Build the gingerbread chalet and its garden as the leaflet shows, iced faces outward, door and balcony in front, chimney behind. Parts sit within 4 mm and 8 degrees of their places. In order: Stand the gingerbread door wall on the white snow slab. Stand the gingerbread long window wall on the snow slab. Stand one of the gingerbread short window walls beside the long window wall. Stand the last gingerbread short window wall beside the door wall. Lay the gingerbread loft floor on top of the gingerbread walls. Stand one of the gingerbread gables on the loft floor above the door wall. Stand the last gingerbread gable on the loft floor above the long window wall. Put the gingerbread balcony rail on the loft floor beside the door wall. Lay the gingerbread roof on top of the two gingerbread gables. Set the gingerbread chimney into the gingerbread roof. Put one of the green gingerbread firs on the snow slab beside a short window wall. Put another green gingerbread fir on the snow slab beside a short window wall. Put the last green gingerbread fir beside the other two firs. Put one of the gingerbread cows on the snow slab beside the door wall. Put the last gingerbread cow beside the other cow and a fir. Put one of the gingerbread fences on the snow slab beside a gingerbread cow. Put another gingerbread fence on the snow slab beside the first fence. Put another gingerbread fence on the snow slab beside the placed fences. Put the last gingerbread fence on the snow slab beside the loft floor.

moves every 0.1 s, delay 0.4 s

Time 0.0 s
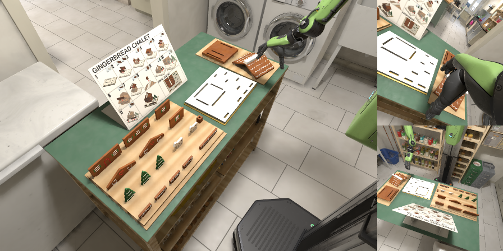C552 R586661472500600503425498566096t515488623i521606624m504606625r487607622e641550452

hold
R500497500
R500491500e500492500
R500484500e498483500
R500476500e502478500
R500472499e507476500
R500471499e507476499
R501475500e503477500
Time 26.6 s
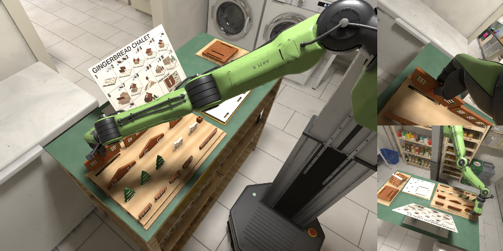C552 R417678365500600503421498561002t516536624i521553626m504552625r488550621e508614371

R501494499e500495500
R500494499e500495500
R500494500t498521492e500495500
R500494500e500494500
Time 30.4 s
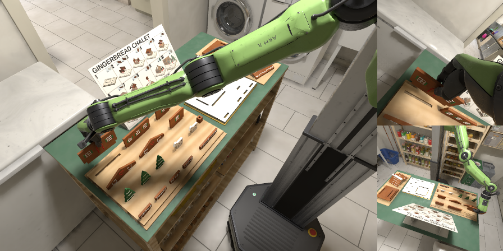C552 R417664365500600504421498561002t515535624i521553625m504552625r487551621e508599371

B464500499
B457500499
B451500500
B446500500
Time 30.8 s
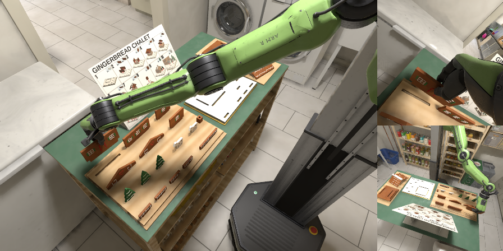C552 R420664368500600504421498561002t515535624i521553625m504552625r487551621e511599375

B441500500
B437500500
B433500500
B430500499
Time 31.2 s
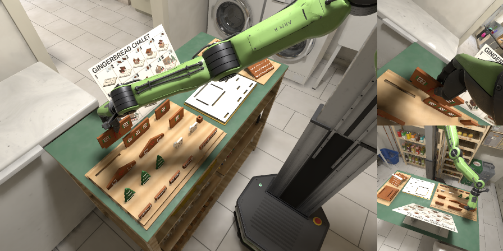C552 R431664383500600504421498561002t515535624i521553625m504552625r487551621e522599389

B428500499
B428500499
B427500500
B428500500
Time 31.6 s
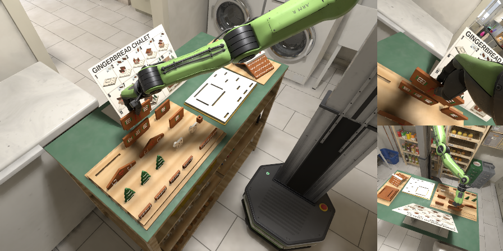C552 R447664404500600504421498561002t515535624i521553625m504552625r487551621e539599410

B430500500
B433500499
Rt498521492i498486494m501495497r501496498 B436500499
B440500499
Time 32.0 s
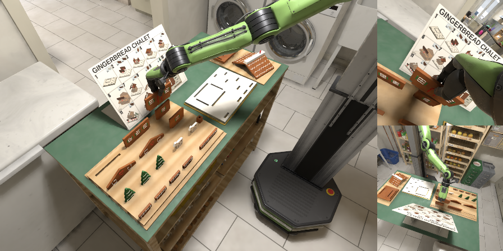C552 R467664429500600503421498562002t515535624i521553625m504552625r487551621e558599435

B444500500
B450500500
Ri501487495r501498499 B456500500
R500500499 B463500500
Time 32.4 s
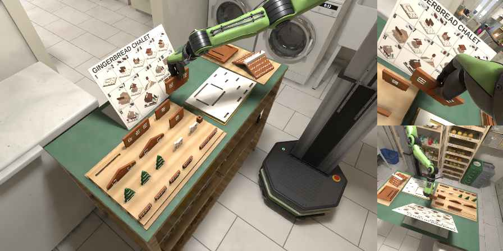C552 R485664452500600503421498562002t515535624i521553625m504552625r487551621e576599458

B470500500
B477500500
Ri499486494 B484500500
hold
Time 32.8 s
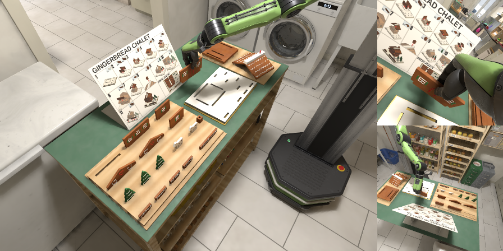C552 R499663469500600503421498562002t514536624i519553625m504552625r487551621e590599475

hold
hold
hold
hold
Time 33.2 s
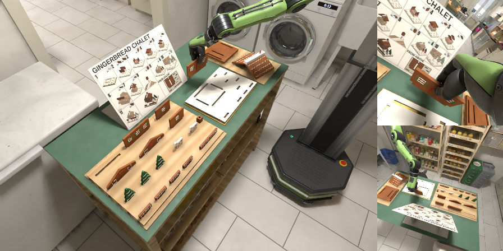C552 R505664478500600503421498562002t514536624i520553626m504553625r488552621e596599483

hold
R503499498
R504500494
R505501490
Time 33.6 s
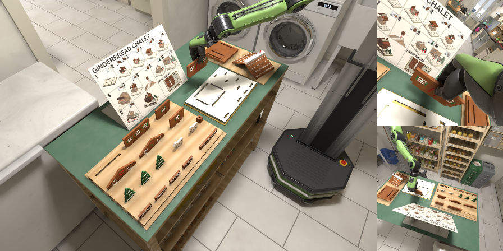C552 R505664477500600504421498562002t514536624i520553626m504553625r488551621e597599483

R508501488
R511500485499499501500
R514501483
R515501483
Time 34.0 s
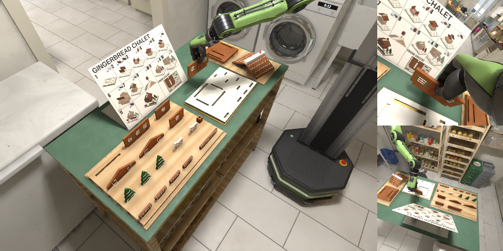C552 R506664477500600504421498562002t514536624i520553626m504553625r488551621e597600484

R515500484499499500500
R515499484500498500500
R516499484500497500500
R518498484500497500500
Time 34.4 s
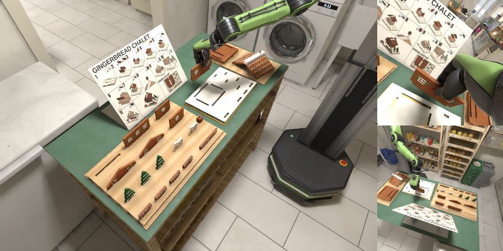C552 R511664471499600503421498561002t514536624i520553626m504553625r488551621e600604485

R518498485500497500500
R518498486500497500500
R519497486500497500500
R518497487500497499500
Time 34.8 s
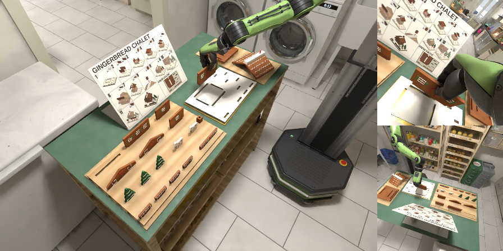C552 R517664464499600502419498559002t514536624i520553626m504553625r488551621e604609488

R515498489500497499500
R511498491
R508499494499498500500
R504499496t500521492m500495498r500498499
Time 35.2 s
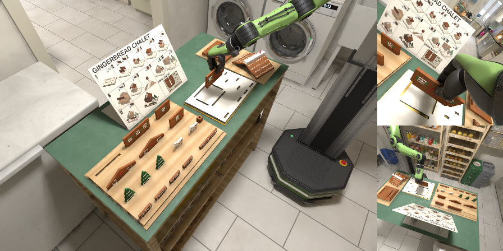C552 R525663458498600502417498555002t514536624i520553626m504553625r488551621e609612491

hold
hold
hold
R500502500
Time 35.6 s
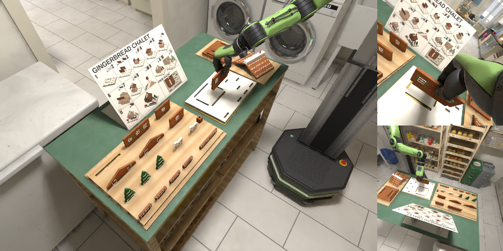C552 R531662455499600502415498552002t514536624i520553626m504553625r488551621e611614492

R500507500e500508499
R500515500e500516500
R500523500e500521499
R500526500e500522499
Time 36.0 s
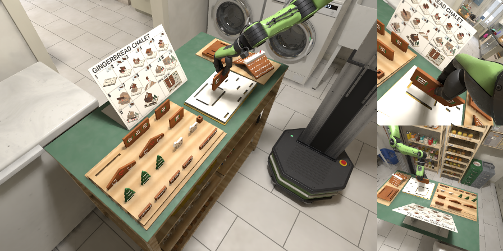C552 R531662454499600501415498552002t514536624i520553626m504553625r488552621e611615492

R500524499e500522499
R500521499e500522500
R500520500e500521500
R500521500e500521500
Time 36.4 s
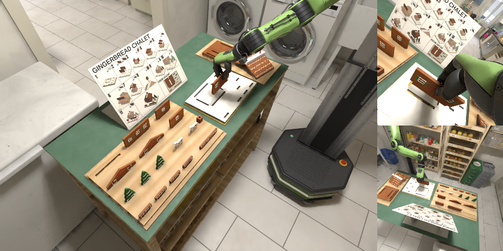C552 R531670454499600501415499552002t514536624i520553626m504553625r488552621e611620492

R500519500e500521500
R501514499e499519501
Re499511501
hold
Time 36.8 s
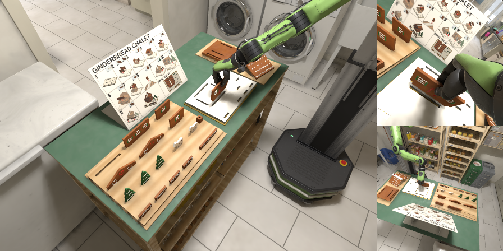C552 R531679454499600501414499552002t514536624i520553626m504553625r488552621e612630492

R500499501
hold
hold
hold
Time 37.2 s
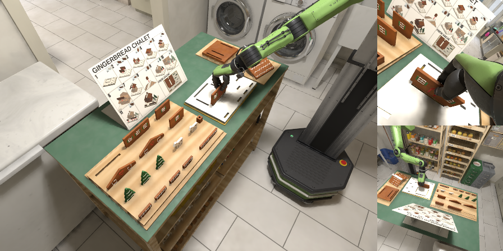C552 R531684454499600501415498552002t514536624i520553626m504553625r488552621e611637492

hold
R501501500e500503500
R501502500e500504500
R500503500e499504500
R500503500500500500500e499504499
R500503500e499505499
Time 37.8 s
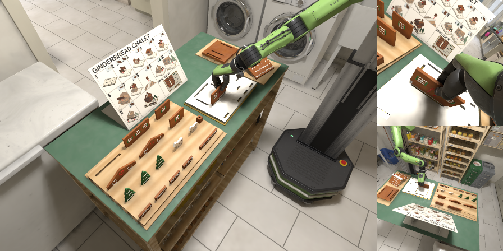C552 R531684454499600501415498552002t514536624i520553626m504553625r488552621e611636492

R500504500e500505500
R500504499e500505499
R500504499e500505499
R500504500e500505500
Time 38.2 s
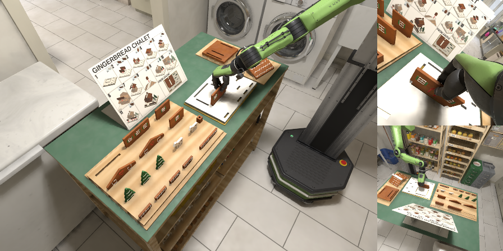C552 R531686454499600501415498552002t514536624i520553626m504553625r488552621e611638492

R500504500e500504500
R501503500e500504500
R501502500e500503500
R500502500e500502500
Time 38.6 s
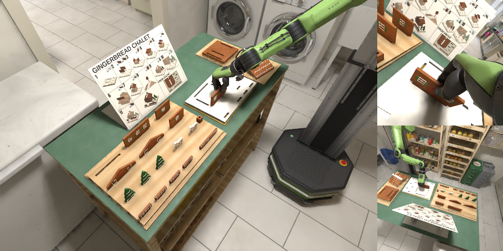C552 R531688454499600501415498552002t514536624i520553626m504553625r487552621e611640492

R500501500
hold
hold
hold
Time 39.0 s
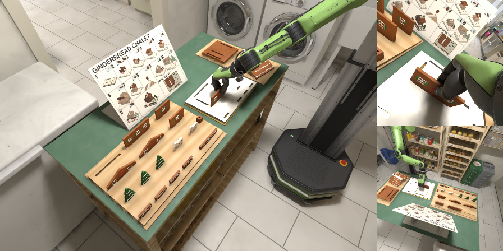C552 R531689454499600501415498552002t514536624i520553626m504553625r487552621e611642492

hold
R500501500
R500502500
Re500503500
R500500500
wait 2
Rr500499500
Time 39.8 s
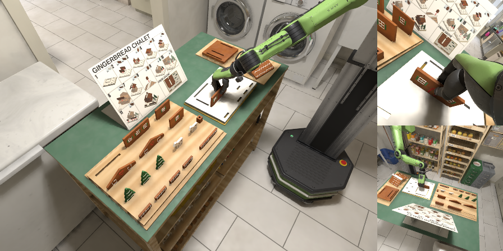C552 R531689454499600501415498552002t514536624i520553626m504553625r488552621e611642492

hold
Rt500515495i500490496m500496498
Rt500504499i500497499m500499500r500499500
Rt500499500i500501500m500501500r500501500
Rt500498500i500502500m500503500r500502500
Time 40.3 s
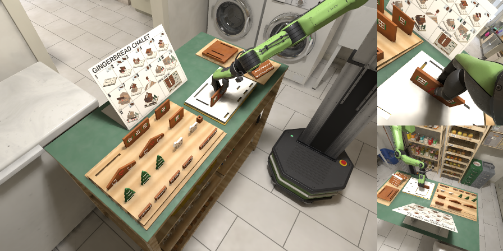C552 R531689454499600501415498552002t514536624i520553626m504553625r487552622e611642492

Rt500497500i500503500m500504500r500505500
Rt500496500i500505500m500505500r500506500
Rt500488500i500515500m500513500r500512500
Rt500486500i501517500m500513500r500514500
Rt501491500m500514500
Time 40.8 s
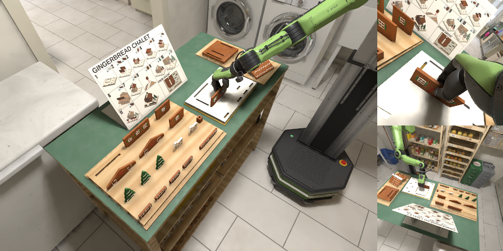C552 R531689454499600502415498552006t514533624i520555626m504554625r487553622e611642492

Rr500510500
hold
hold
hold
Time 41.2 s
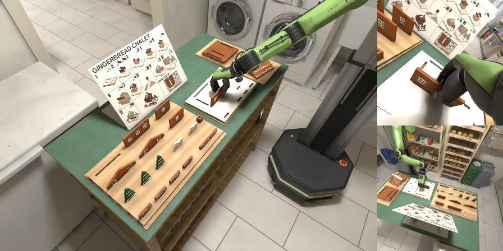C552 R531689454499600502415498552029t514523624i520568626m504566625r487565622e611642492

hold
hold
hold
R500499500e500497500
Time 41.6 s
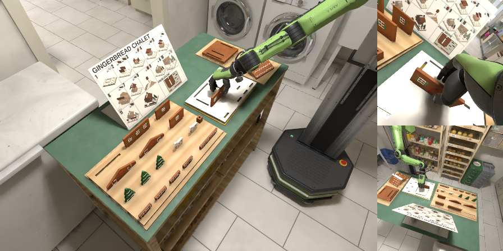C552 R531689454499600501415498552040t515520624i521574626m504574625r487575622e611642492

R500494500e500493500
R500487500e500486500
R500480500e500481500
R500474500e499478501
R501473500e499477501
R501475500e500477501
R500477500e500478500
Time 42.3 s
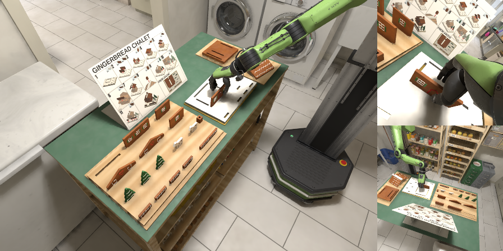C552 R531687454499600501415498552040t515520624i521574626m504574625r487575622e611639492

R500477500e500478500
R500481500e501479500
R500489500e501485500
hold
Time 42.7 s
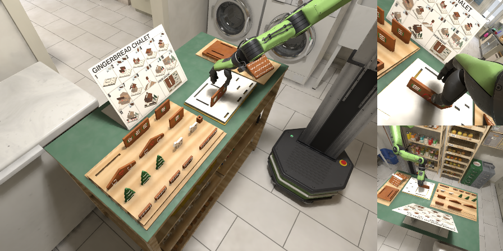C552 R531676454499600502415498552040t515520624i521574626m504574625r487575622e611629492

hold
R500500500
hold
hold
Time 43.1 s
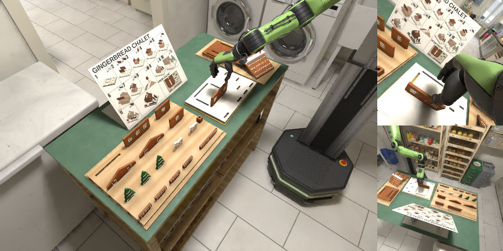C552 R531668454499600501415498552040t515520624i521574626m504574625r487575622e611621492

B502500500
B507500500
B515500500
B524500500
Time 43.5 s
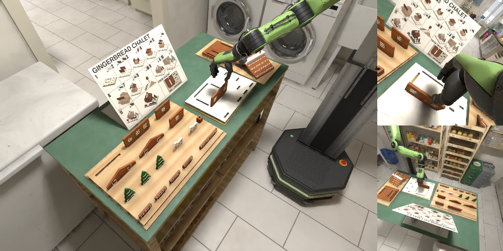C552 R531668454499600501415498552040t515520624i521574626m504574625r487575622e611621492

B533500500
B540500500
B547500500
B553500500
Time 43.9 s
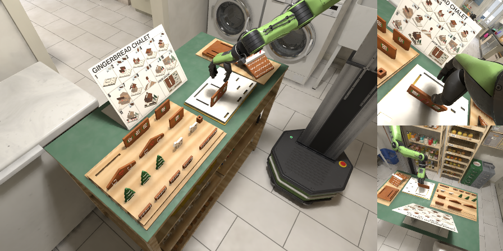C552 R528668451499600501415498552040t515520624i521574626m504574625r487575622e609621490

B558500500
B563500500
B567500500
B569500500
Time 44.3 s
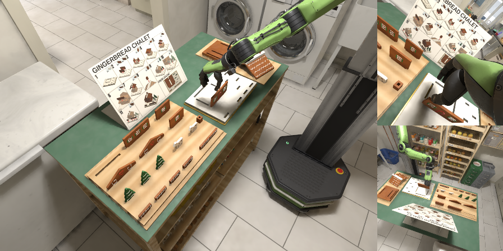C552 R517668437499600501415498552040t515520624i521574626m504574625r487575622e599621477

B571500500
B572500500
B571500499
B570500499
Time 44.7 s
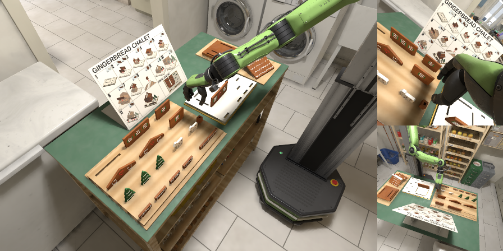C552 R500668415499600501415498552040t515520624i521574626m504574625r487575622e582621456

B568500500
B565500500
B560500500
B555500500
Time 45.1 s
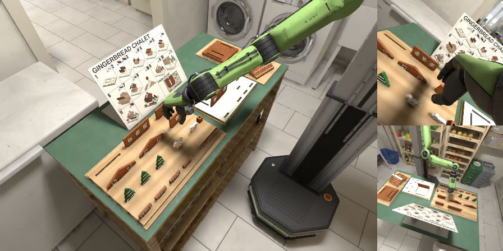C552 R480668391499600501415498552040t515520624i521574626m504574625r487575622e563621432

B549500500
B543500500
B536500500
B528500500
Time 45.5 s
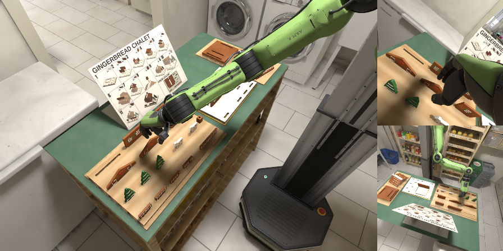C552 R463668370499600502415498552040t515520624i521574626m504574625r487575622e546621410

B519500500
B511500500
hold
hold
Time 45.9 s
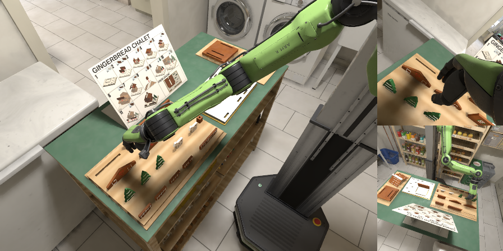C552 R452668356499600502415498552040t515520624i521574626m504574625r487575622e534621396

hold
hold
hold
R498501504502500499500
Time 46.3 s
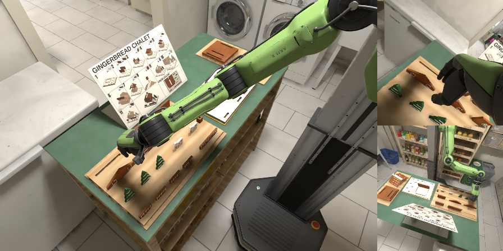C552 R450668353499600501415498552040t515520624i521574626m504574625r487575622e531621391

R497501510504500498500
R496500516506500496500
R494500522508499495500
R493501529510499493500
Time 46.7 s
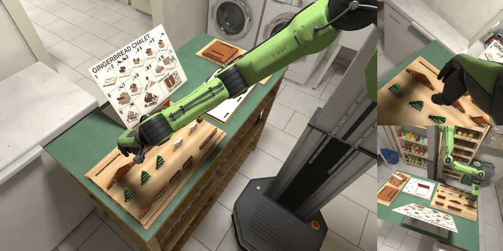C552 R450668354499600502415498552040t515520624i521574626m504574625r487575622e531621391

R493501536512500492500
R492499540512500492500
R492498542511501492500
R492498542510502493500
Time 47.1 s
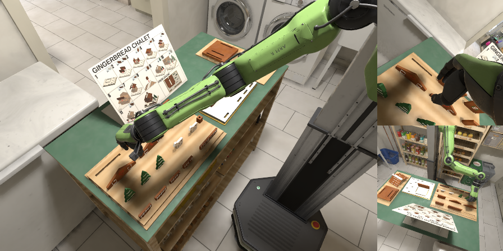C552 R448669362505599512414498551040t515520624i521574626m504574625r487575622e529619391

R491497541508502494500
R492497537507502495500
R494497530505502496500
R496498522503501498500
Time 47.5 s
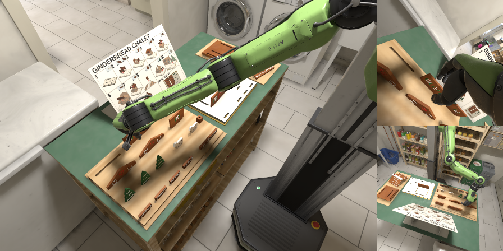C552 R445669379517595528415501552040t515520624i521574626m504574625r487575622e524614392

R498498515502501499500
R499498508
hold
hold
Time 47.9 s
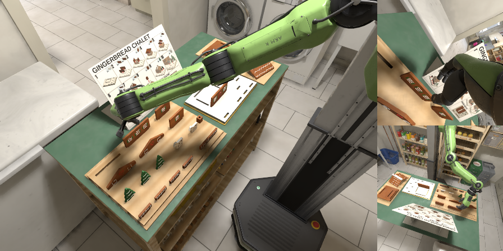C552 R441668394525590535416502554040t515520624i521574626m504574625r487575622e520609393

hold
R501501500
R500507500e500508500
R500516499e500516500
R500523499e500522499
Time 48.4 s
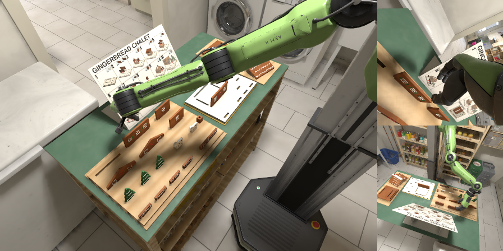C552 R441668397526590536417502555040t515520624i521574626m504574625r487575622e520608394

R500527499e500523499
R500527500e500523499
R500523500e500522500
R500521500501500500500e500522500
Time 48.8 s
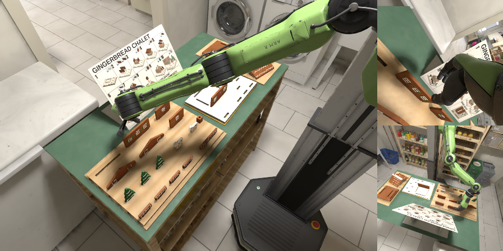C552 R441673397526590536416502555040t515520624i521574626m504574625r487575622e520611394

R500521499e500522500
R500521499e500522500
R499516500e499520501
R500507500
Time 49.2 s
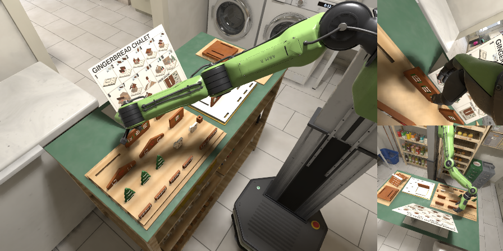C552 R441684397526590536416502555040t515520624i521574626m504574625r487575622e520622394

R500501500
hold
hold
hold
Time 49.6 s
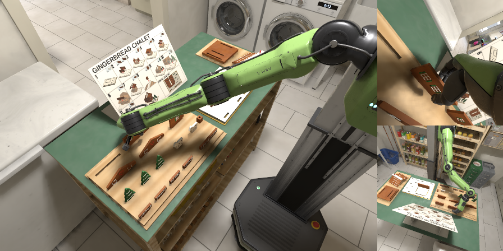C552 R441691397526590536416502555040t515520624i521574626m504574625r487575622e520631394

Rt500503500i500496500m500497500r500497500
Rt500506500i500494500m500495500r500495500
Ri500494500m500495500r500495500
Rt500505500i500494500m500495500r500495500
Rt500504500i500494500m500495500r500495500
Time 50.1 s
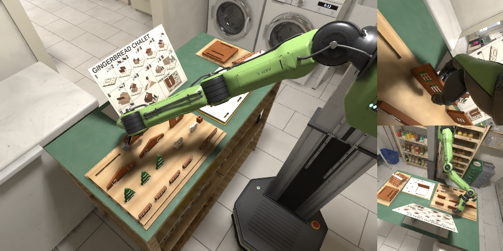C552 R441691397526590536416502555040t515520624i521574626m504574625r487575622e520632394

Rt500504500i500494500m500495500r500494500
Rt500504500i500493500m500495500r500494500
Rt500504500i500493500m500495500r500494500
Rt500504500i500493500m500494500r500494500
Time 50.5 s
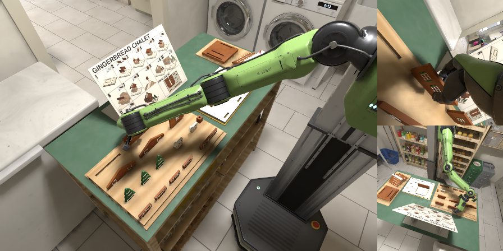C552 R441691397526590536416502555027t515525624i521567626m504569625r487569622e520632394

Rt500504500i500493500m500494500r500494500
Rt500504500i500493499m500494500r500494500
Rt500505500m500494500r500494500
Rt499500500i500498499m500494500r500495500
